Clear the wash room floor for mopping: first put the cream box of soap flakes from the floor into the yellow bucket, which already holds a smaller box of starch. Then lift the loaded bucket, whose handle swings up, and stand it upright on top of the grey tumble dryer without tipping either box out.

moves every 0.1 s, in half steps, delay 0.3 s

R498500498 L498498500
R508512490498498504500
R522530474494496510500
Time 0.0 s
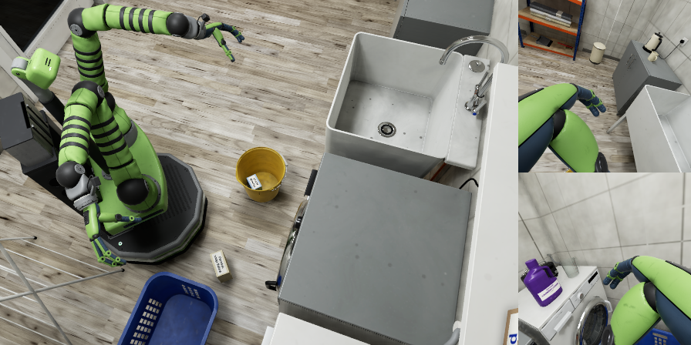C565 R388780325570567476480485403118t515472641i523610644m506610644e336774453 L464789514568567470481477405118t515527641i523390644m506390644e327758523

R542552458488492518500
R555572445484488524500
R569586441480484528500
R577596441478480530500
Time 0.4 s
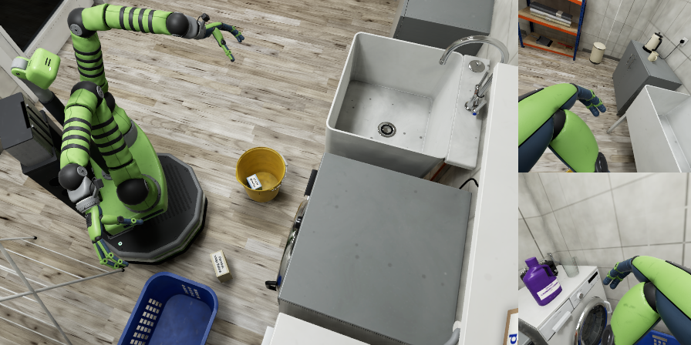C565 R390783322569569476482483403118t515472641i523610644m506610644e336773452 L464789514568567470481477405118t515527641i523390644m506390644e326758523

R585602445474478530500e495460420
R587604449472476530500e499460410
R589606455472476528500
R590608459472476526500
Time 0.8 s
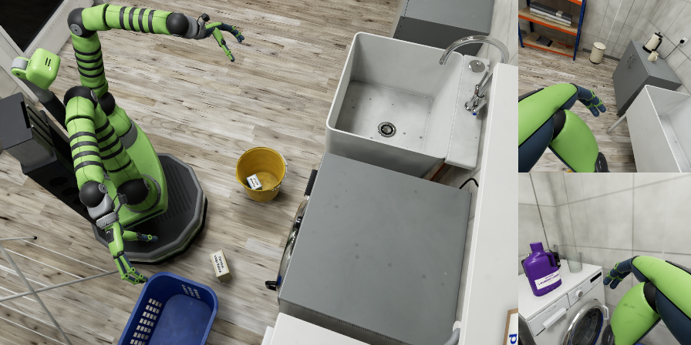C565 R402799312558577473497469405118t515472641i523610644m506610644e334766440 L464789514568567470481477405118t515527641i523390644m506390644e326758523

R590606465472474524500
R588604471472474522500
R582598477474474520500
R574590481478476516500
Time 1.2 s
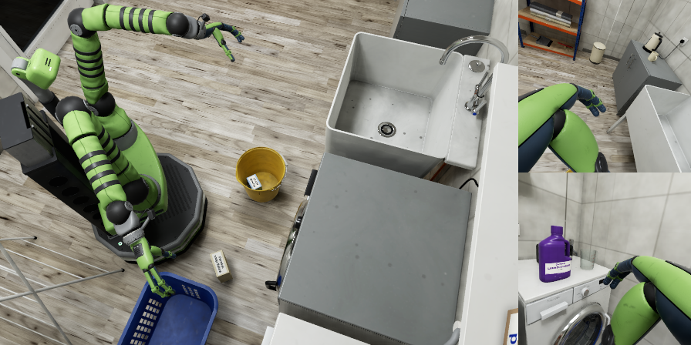C565 R415815305550581469513458410118t515472641i523610644m506610644e335762427 L464789514568567470481477405118t515527641i523390644m506390644e326758523

R564580483482480512500
R554572487486482510500
R538554492490488506500
R522530496
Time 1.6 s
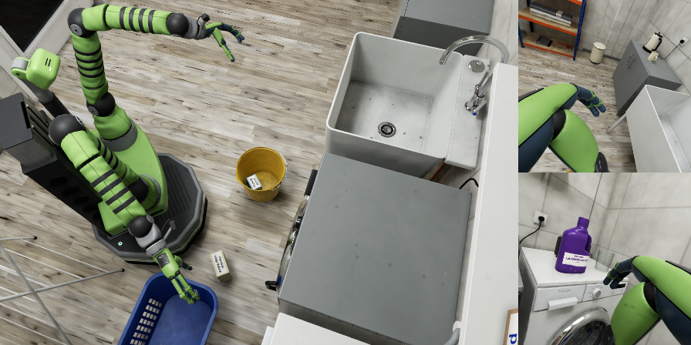C565 R428830301546582465530448420118t515472641i523610644m506610644e336757407 L464789514568567470481477405118t515527641i523390644m506390644e326758523

hold
hold
hold
hold
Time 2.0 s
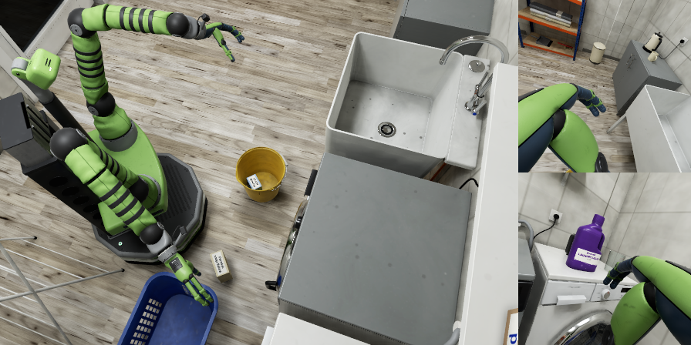C565 R434839300545581463538445425118t515472641i523610644m506610644e340756394 L464789514568567470481477405118t515527641i523390644m506390644e326758523

hold
R496496500
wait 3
R500502498498500502500
R512522496494496508500
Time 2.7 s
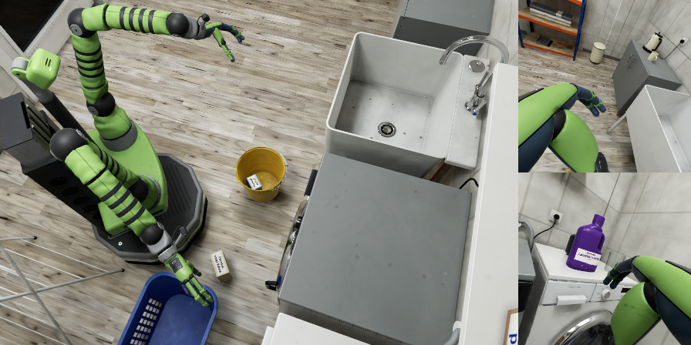C565 R434839300545581463537445425118t515472641i523610644m506610644e340756393 L464789514568567470481477405118t515527641i523390644m506390644e326758523

R528546494488492514500
R544578493482486522500
R552602493478482526500
R554620495476476530500
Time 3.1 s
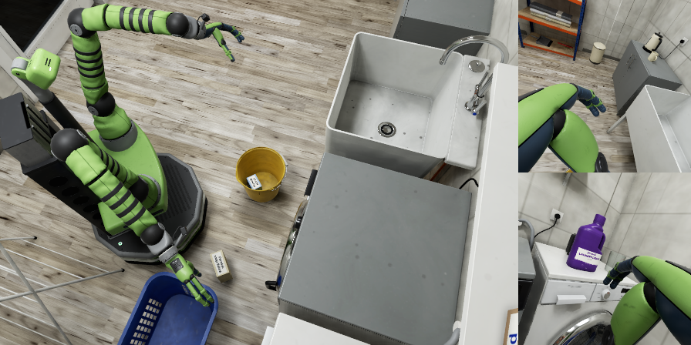C565 R434840299544581462539445427118t515472641i523610644m506610644e341756393 L464789514568567470481477405118t515527641i523390644m506390644e326758523

R552632497476474530500
R544638501478470530500
R538642508478468528500
R528644514480464526500 L498498500
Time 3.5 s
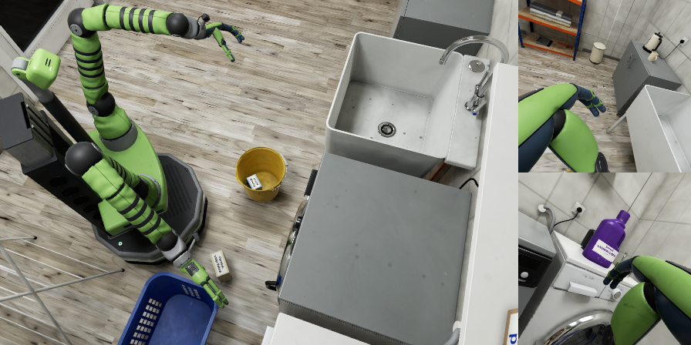C565 R442856298536583457555444438118t515472641i523610644m506610644e355756381 L464789514568567470481477405118t515527641i523390644m506390644e326758523

R520644520480462524500
R508644526482460522500
R500642532484458522500
R492640540486456520500e581588401
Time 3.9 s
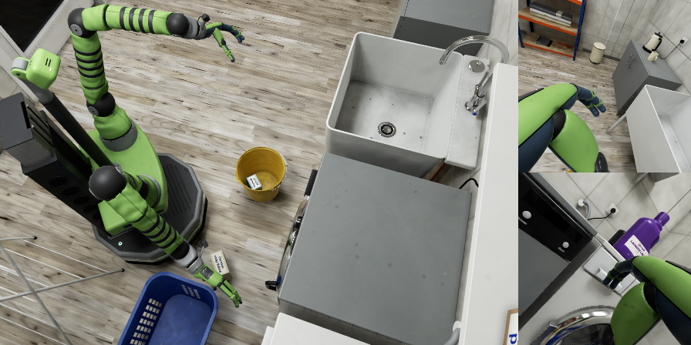C565 R449882299531582452575448459118t515472641i523610644m506610644e377764359 L464789514568567470481477405118t515527641i523390644m506390644e326758523

R485638548488456518500
R479634556490456514500
R471630562492456512500
R465626566494456510500
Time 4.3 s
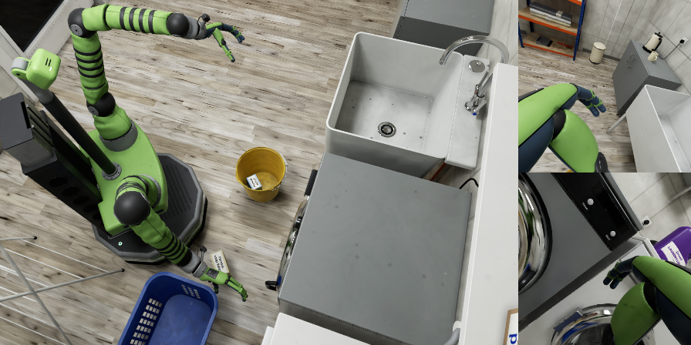C565 R449903304532582452587455480118t515472641i523610644m506610644e389774347 L464789513568567470481477405118t515527641i523390644m506390644e326758523

R457622571496458508500
R451618575496460506500
R447614577498464504500
R443610579498468502500
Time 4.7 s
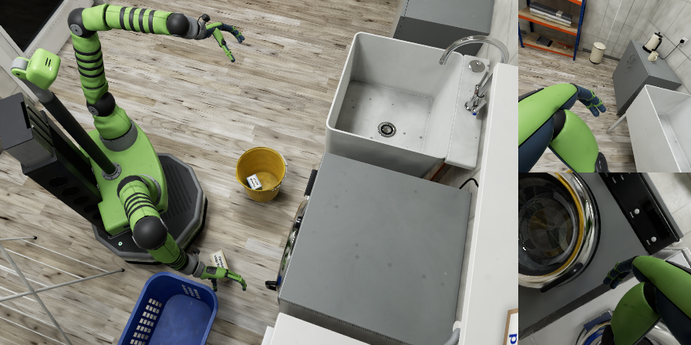C565 R445924314537582457592461504118t515472641i523610644m506610644e399791333 L464789513568567470481477405118t515527641i523390644m506390644e326758523

R441608581500472502500
R439606583502474502500e517644450
R441604585502478504500
R441604585504482504500
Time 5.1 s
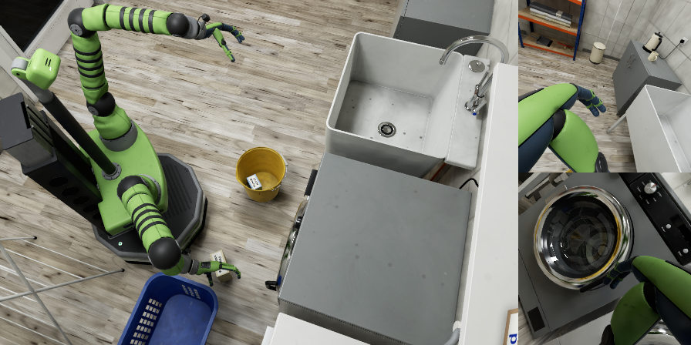C565 R437943326543582463590463523118t515472641i523610644m506610644e406811322 L464789513568567470481477405118t515527641i523390644m506390644e326758523

R443604585506486506500
R445602585510488506500
R447600583512492508500
R453594581512494508500
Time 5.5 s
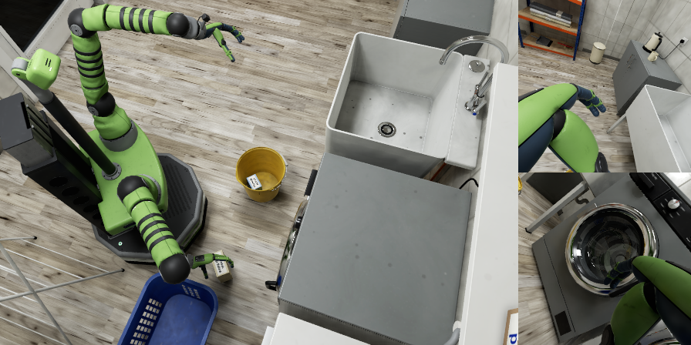C565 R427960340546584470587464533118t515472641i523610644m506610644e409835315 L464789513568567470481477405118t515527641i523390644m506390644e326758523

R459588574512496510500
R465578566512498510500
R471568556512500510500
R475556548512500508500
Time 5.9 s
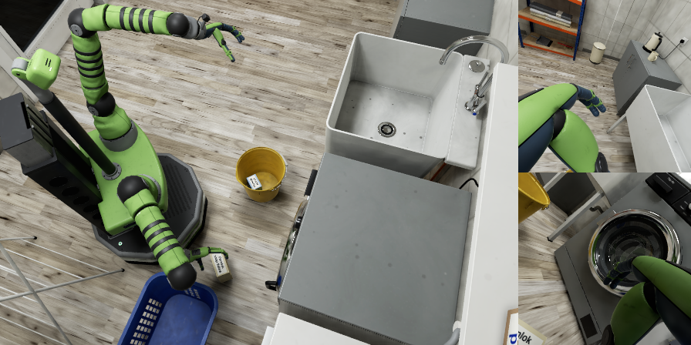C565 R418978355543587478587466535118t515472641i523610644m506610644e410862314 L464789513568567470481477405118t515527641i523390644m506390644e326758523

R480546540510500508500
R486528526
hold
hold
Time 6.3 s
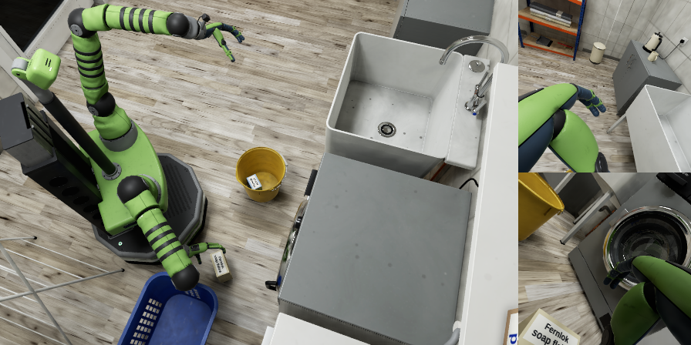C565 R414988363539590483589468533118t515472641i523610644m506610644e410872315 L464789513568567470481477405118t515527641i523390644m506390644e326758523

hold
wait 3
R500498502
hold
hold
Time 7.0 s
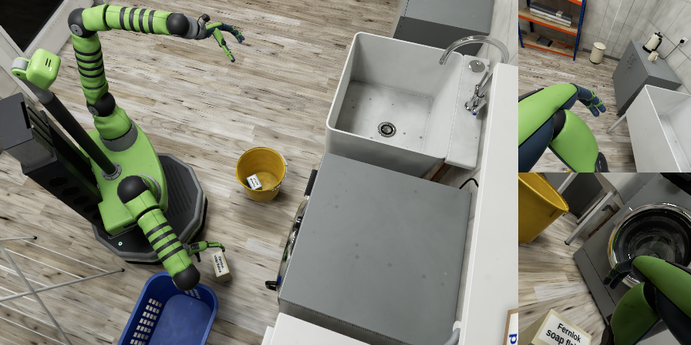C565 R413990365538591485589469533118t515472641i523610644m506610644e410876316 L464789513568567470481477405118t515527641i523390644m506390644e327758523

R510526492508498508500t500504502i500495500m500495500
R520554484516496516500
R532584476524492526500i500495500m500495500
R536600474528490530500t500504501i500499500m500499500
R532606476526492530500t500510503i500495501m500497500
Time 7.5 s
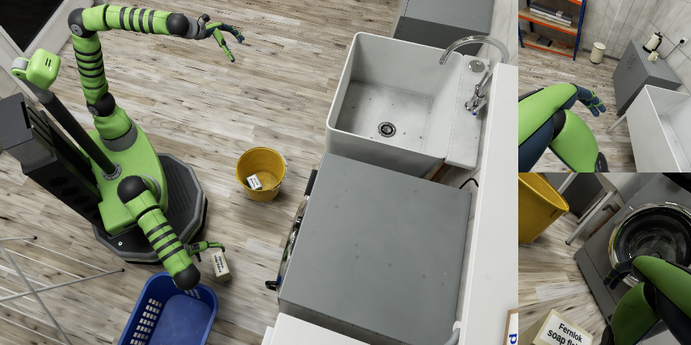C565 R413992365536592487590470533118t515475642i523607644m506608644e410876316 L464789513568567470481477405118t515527641i523390644m506390644e327758523

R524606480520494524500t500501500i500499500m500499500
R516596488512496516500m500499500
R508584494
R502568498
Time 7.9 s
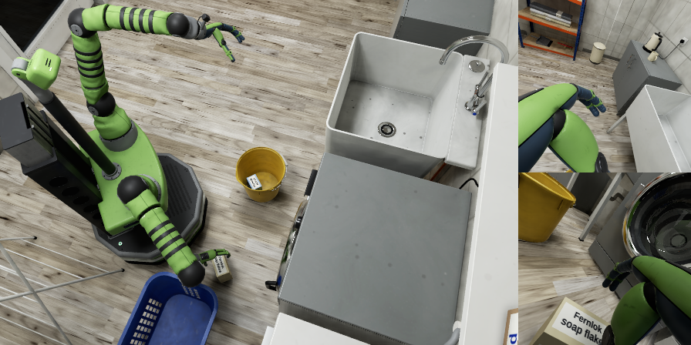C565 R418999362522598502592479533106t515482644i523602644m506604644e414876319 L464789513568567470481477405118t515527641i523390644m506390644e327758523

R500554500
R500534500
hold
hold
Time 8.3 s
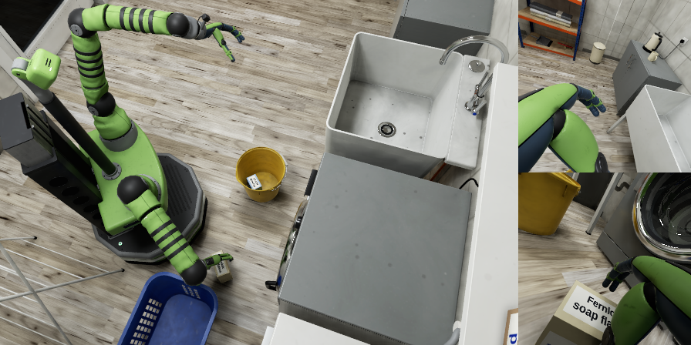C565 R419999361517598506592482534110t515479643i523603644m506604644e415884322 L464789513568567470481477405118t515527641i523390644m506390644e326758523

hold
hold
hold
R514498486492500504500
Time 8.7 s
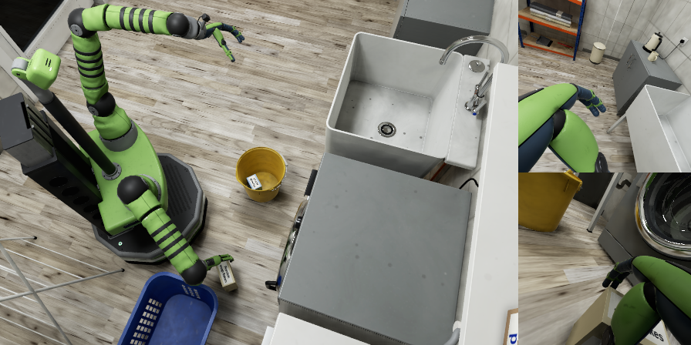C565 R419999361517598506592482534110t515479643i523603644m506604644e414888323 L464789513568567470481477405118t515527641i523390644m506390644e326758523

R528498474484502506500
R540498458478502508500
R537498452478502508500
R533498450480502508500
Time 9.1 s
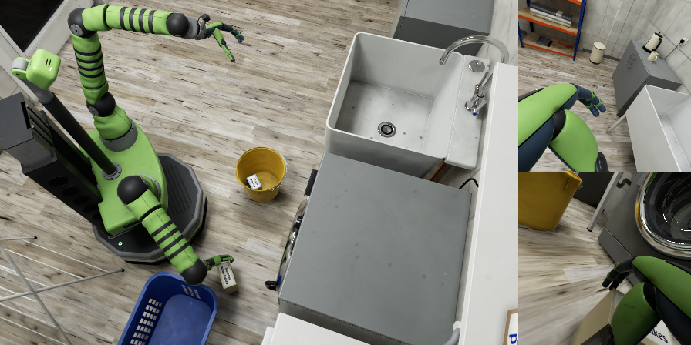C565 R420999360516599504593484534110t515479643i523603644m506604644e414888323 L464789513568567470481477405118t515527641i523390644m506390644e326758523

R525498456484500506500
R518498470488500504500
hold
hold
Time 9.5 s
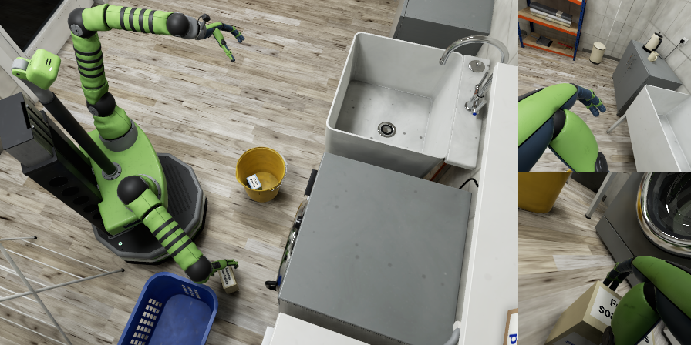C565 R426999351511599492594493534110t515479643i523604644m506604644e420883326 L464789513568567470481477405118t515527641i523390644m506390644e326758523

hold
hold
R506498492t500503500i500497500m500497500
R512496484500502500500t500505500i500495500m500495500e492492490
R512496482i500495500m500495500e492492490
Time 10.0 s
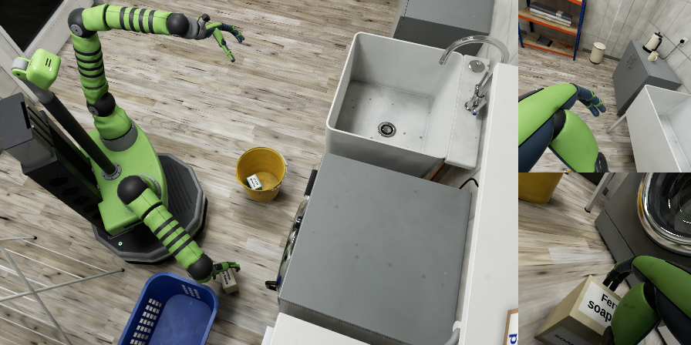C565 R427999349510599489594495535110t515479643i523604644m506604644e421882326 L464789513568567470481477405118t515527641i523390644m506390644e326758523

Rt500508502i500495501e494498494
R502498494t500501500i500499500
hold
Rt500497499
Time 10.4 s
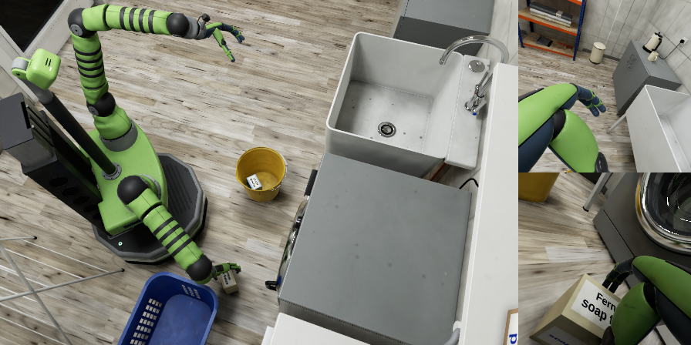C565 R429999347509599489594495534100t515484643i523598644m506599644e420881326 L464789513568567470481477405118t515527641i523390644m506390644e326758523

hold
Rt500501503i500495500m500494500
Rt500511501i500489500m500489500
Rt500509500i500488500m500488500
Rt500504498i500488500m500488500
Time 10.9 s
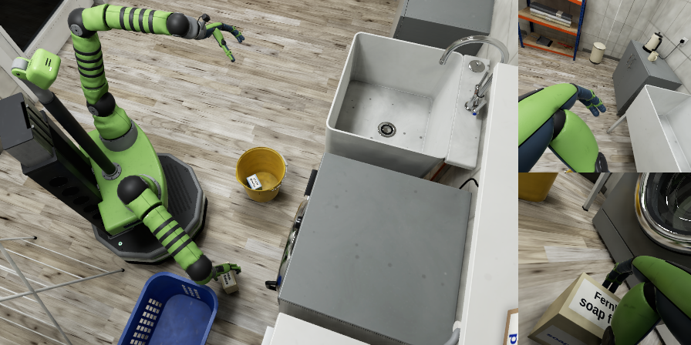C565 R429999346509599489594495534099t515484643i523598644m506598644e420881325 L464789513568567470481477405118t515527641i523390644m506390644e326758523

Rt500502499i500488500m500488500
Rt500503497i500495500m500495500
Rt501507503m500498499
Rt501520508i499487498m500492498
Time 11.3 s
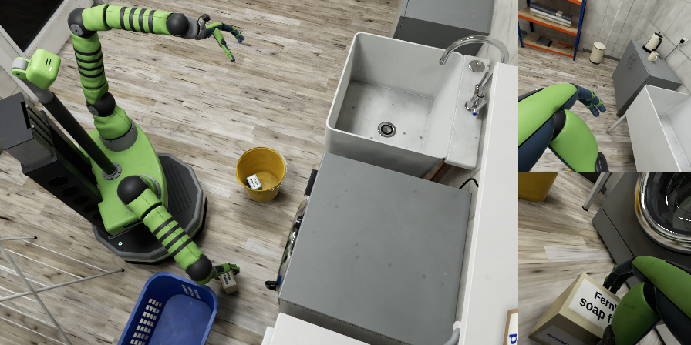C565 R429999346509599489594495534079t515488646i523582644m506582644e420881325 L464789513568567470481477405118t515527641i523390644m506390644e326758523

Rt501532508i498478496m500487497
Rt501533505i498477495m500486497
R504492506i498477494m500486496
R510480518500500500500t501525502i498476494
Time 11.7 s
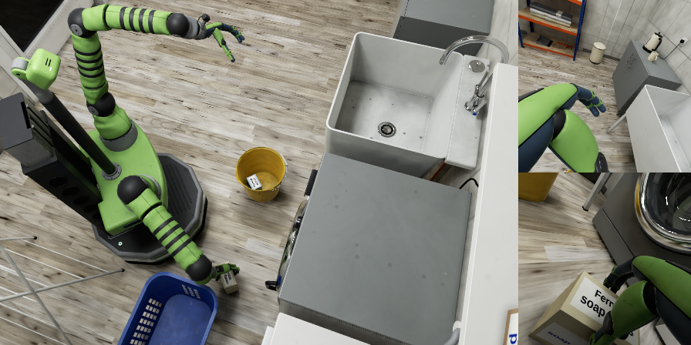C565 R429999346509599489594495534078t515490646i523582644m506583644e420881325 L464789513568567470481477405118t515527641i523390644m506390644e326758523

R520460534
R531440550
R539420566
R543410578
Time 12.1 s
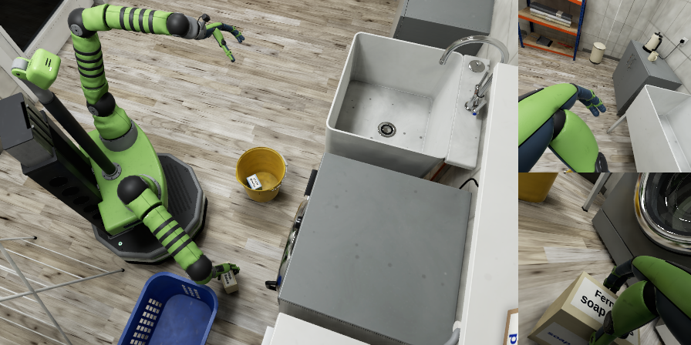C565 R429999347510599489594495534072t515495647i523582644m506582644e421880326 L464789513568567470481477405118t515527641i523390644m506390644e326758523

R545404589
R545402595
R547402601
R545404601
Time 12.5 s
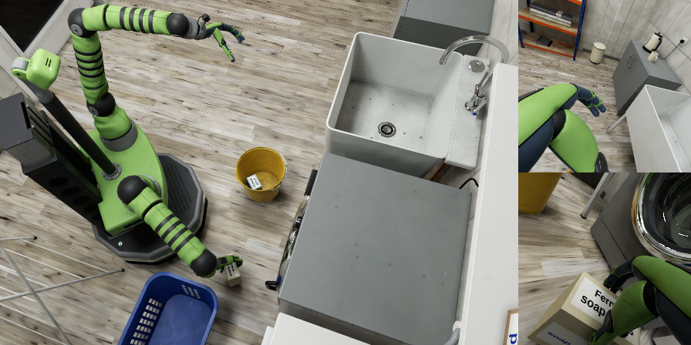C565 R435999356510599489594495534074t514493646i523582644m506582644e427872329 L464789513568567470481477405118t515527641i523390644m506390644e326758523

R543404604
R541406604
R541406606
R541406606500498500500e535424568
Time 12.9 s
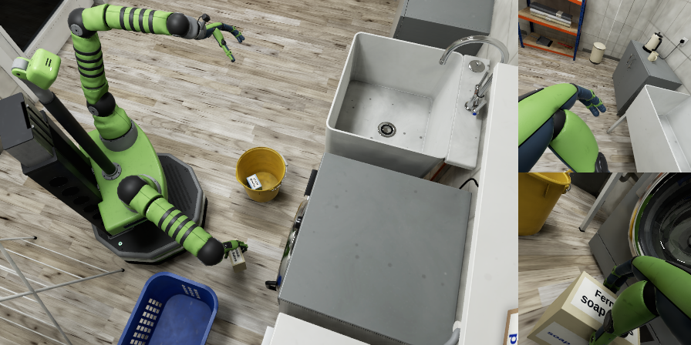C565 R442999372510599489594495534074t514493646i523582644m506582644e435859337 L464789513568567470481477405118t515527641i523390644m506390644e326758523

R541406608e531420570
R541404606500496500500e525420572
R541406608
R541406608
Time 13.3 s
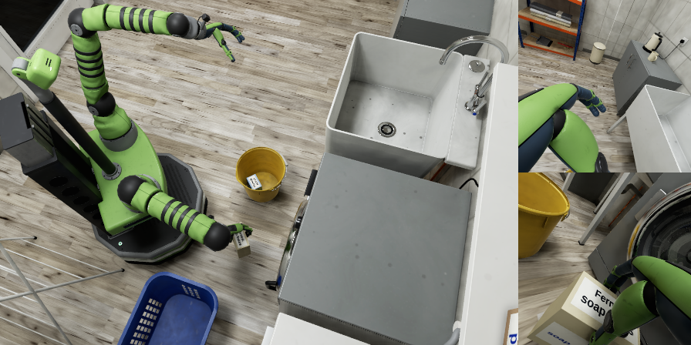C565 R449986388510599489594495534074t514493646i523582644m506582644e442847347 L464789513568567470481477405118t515527641i523390644m506390644e326758523

R541408610500496498500
R539410610
R539412612500496498500
R541418614500496500500e497430580
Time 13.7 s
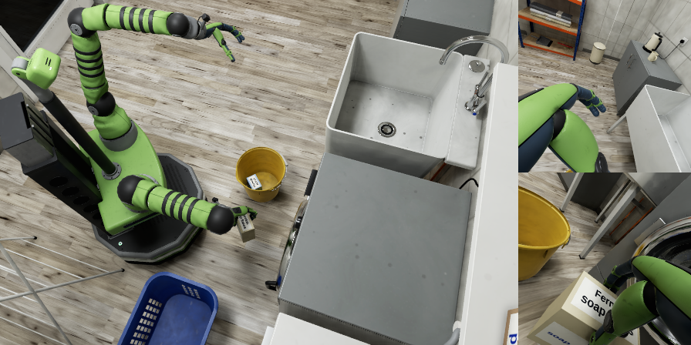C565 R456971405510599489593495536074t514493646i523582644m506582644e446834359 L464789513568567470481477405118t515527641i523390644m506390644e326758523

R541422620
R541428624500496500500t503529504i498477495
R539436628
R541444630500496498500
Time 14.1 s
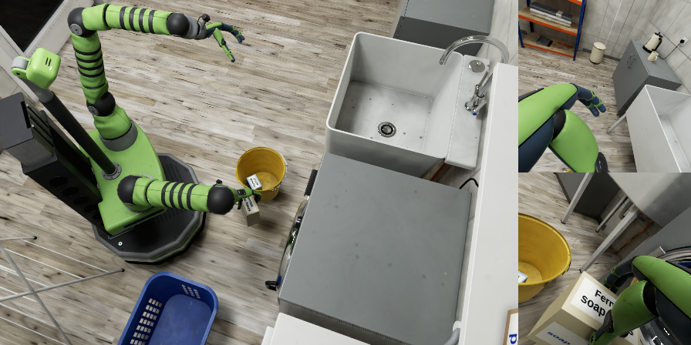C565 R463958423510599489593494537074t514493646i523582644m506582644e447821373 L464789513568567470481477405118t515527641i523390644m506390644e326758523

R540458634t501526503i498475494e503484590
R540468636502496500500
R538480636
R538490636
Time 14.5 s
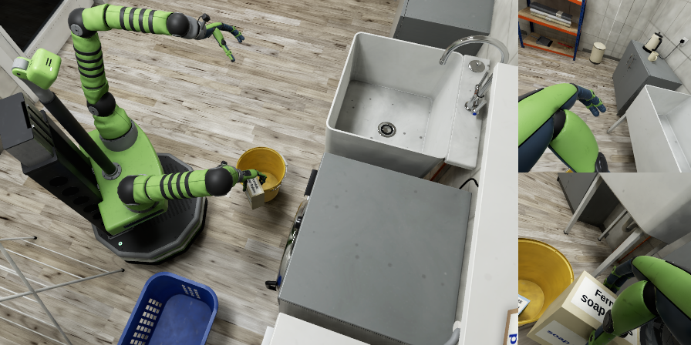C565 R470948446511599489592495539071t516496648i523582644m506583644e447813391 L464789514568567470481477405118t515527641i523390644m506390644e326758523

R534498632500498498500
R531506622500498498500t499524502m499485496e505538588
R527510608
R525512594
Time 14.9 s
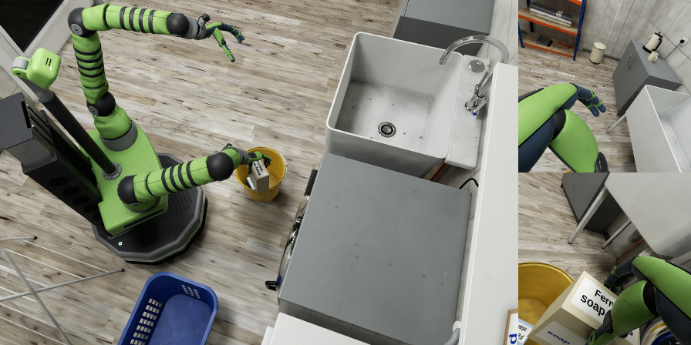C565 R476945465510599490591495540070t516497648i523582644m506582644e447814402 L464789514568567470481477405118t515527641i523390644m506390644e326758523

R521512580
R517512568
R513508548500498498500
R506502528
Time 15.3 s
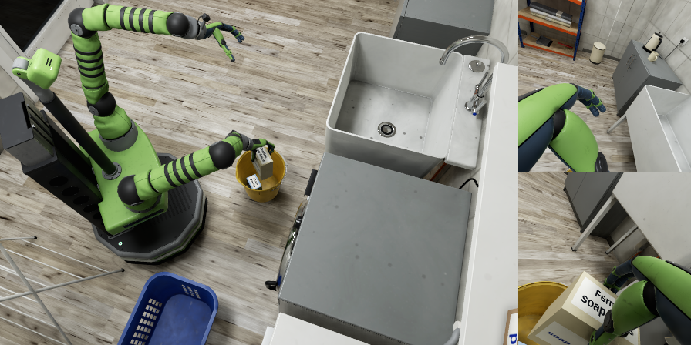C565 R481948485510599489591495541074t514494647i523582644m506583645e448821418 L464789514568567470481477405118t515527641i523390644m506390644e326758523

R502498512
hold
hold
hold
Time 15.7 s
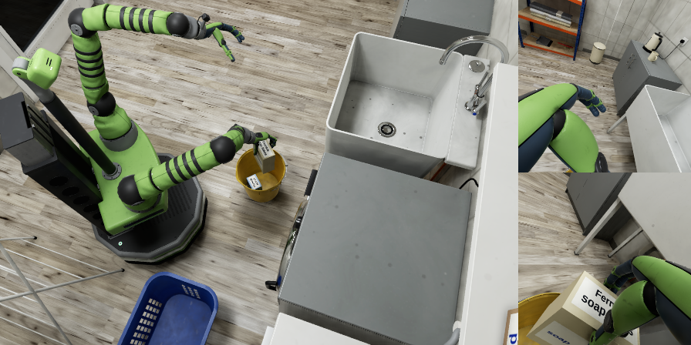C565 R483950492511599489591495542074t514494646i523582644m506583645e448824423 L464789514568567470481477405118t515527641i523390644m506390644e326758523

R496520496502500498500
R494550494504498496500e516550498
R492586492504498496500e522580500
R494606494504498496500
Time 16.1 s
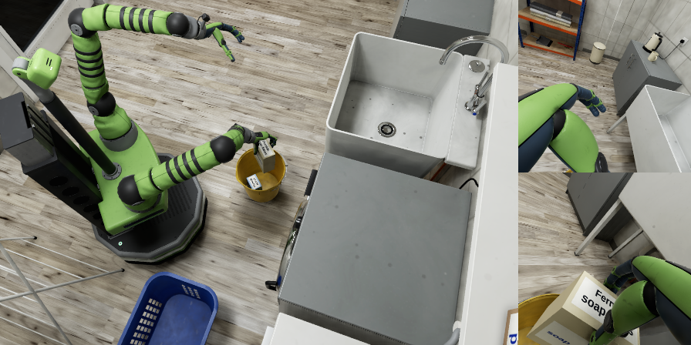C565 R483950493511599489591494542074t514494646i523582644m506583645e448824423 L464789514568567470481477405118t515527641i523390644m506390644e326758523

R494622496504498498500
R496630498
R496636498e506624518
R498636500e498628522
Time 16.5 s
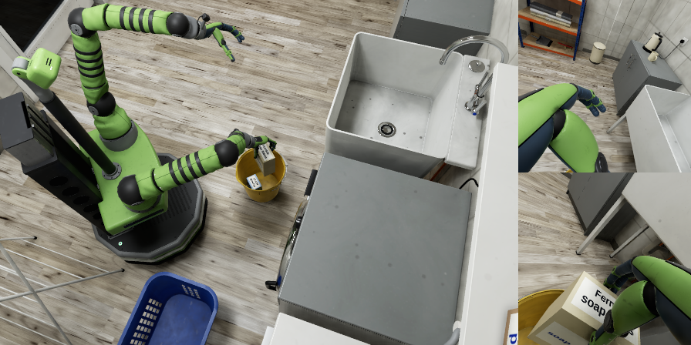C565 R482961492513599491590492543074t514494646i523582644m506583645e450834423 L464789514568567470481477405118t515527641i523390644m506390644e326758523

R498636500e492628520
R498634500t502528504i498476494e484626522
R498628500e480624518
R498618500
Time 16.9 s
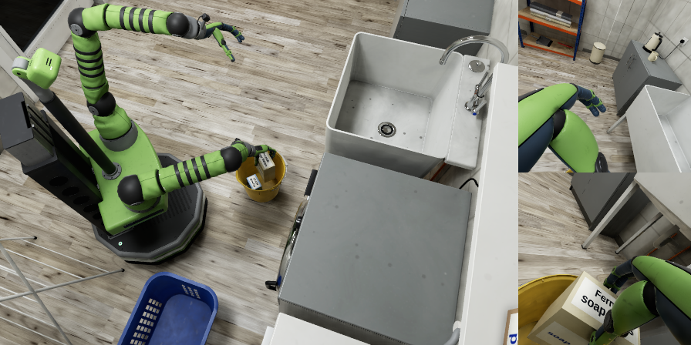C565 R482986492513599492590492543074t514494646i523582644m506583645e451858427 L464789514568567470481477405118t515527641i523390644m506390644e326758523

R500604500
R498592498
R500578500
R498566500
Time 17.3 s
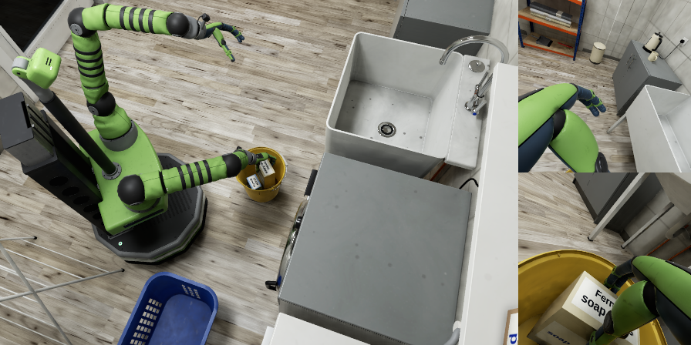C565 R482999492513599492590492543070t515498648i523582644m506582645e449873430 L464789514568567470481477405118t515527641i523390644m506390644e326758523

R500550500
R498536500
R500520500
R500508500t500523502i499475494
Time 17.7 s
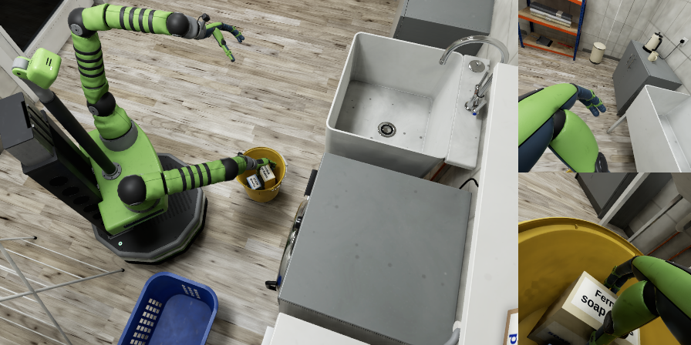C565 R482999492513599492590492543070t515498648i523582644m505582645e444886432 L464789514568567470481477405118t515527641i523390644m506390644e326758523

R500500500
hold
hold
R500498500t501520503i498482496m500489497
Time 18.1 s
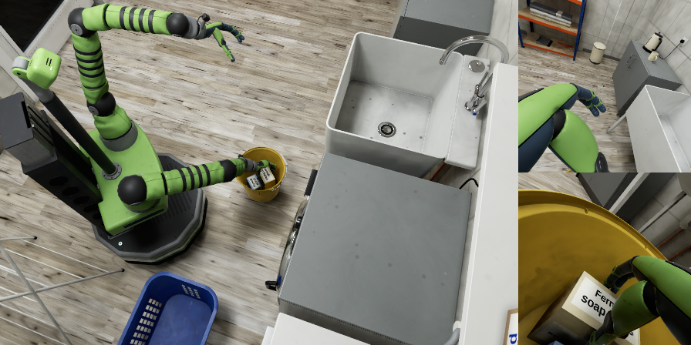C565 R482999492513599492590491543072t515496647i523582644m506582645e442891433 L464789514568567470481477405118t515527641i523390644m506390644e326758523

Rt500507501i499494499m500496499
Rt500500501i500501500m500501500
Rt501503499m500501500
Rt500499498i500501500m500501500
